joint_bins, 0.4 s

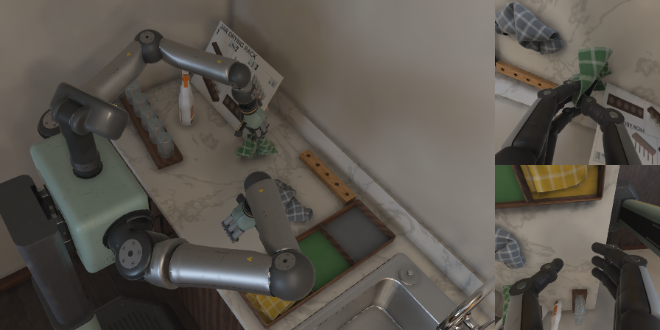R joints 128 53 -123 133 -59 19 -10, 403 -177 1089, -1 25 -97, -100 -1 1, 44, tips 0 -32 145, 23 30 147, 0 30 147, -23 30 147. L joints 109 20 -104 84 -76 3 85, 657 93 1117, 30 -1 -95, -34 93 -12, 0, tips 0 4 144, 23 5 144, 0 -11 149, -23 4 144. Torso joints 810. Base. Camera -118 -777 2320, 42 49 -76, 81 -58 8

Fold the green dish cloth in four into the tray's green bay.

128 128 128 128 128 128 128 89 128 128 128 128 128 128 128 128 128 128 128 128 161 123 106 162 137 156 196 0 128 128 128 128 128 128 128 128 128 128 128 128 128 128 128 128
